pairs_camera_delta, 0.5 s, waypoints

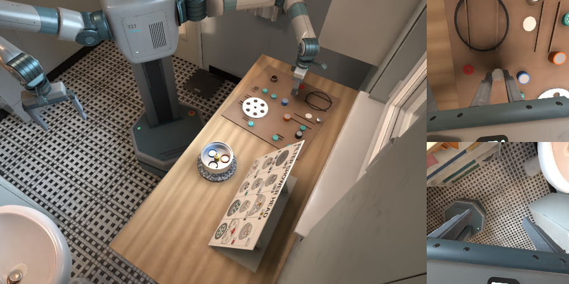R -556 -77 1057, 1 54 84, -94 30 -18, 128. L 403 -255 1401, 1 55 84, -46 75 -48, 29. Base. Camera 1088, -1 -55 -84

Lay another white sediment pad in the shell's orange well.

R: position x=+0 y=+0 z=+0 rotation rx=+0.0 ry=+0.1 rz=+0.0 | L: position x=-12 y=-2 z=-26 rotation rx=+0.2 ry=-0.1 rz=+0.1 grip=-9 | base forward=+0 left=+0 turn_left=+0.0
